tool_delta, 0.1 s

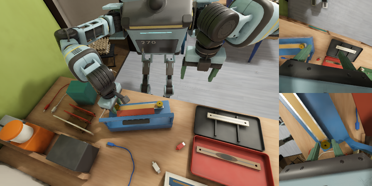R -166 524 284, 0 100 0, -33 0 -94, 40. L 174 401 330, 0 100 0, 97 0 -23, 90. Camera 624, -9 82 56, 99 11 0

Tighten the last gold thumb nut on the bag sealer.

R500500500500500448500 L500500500
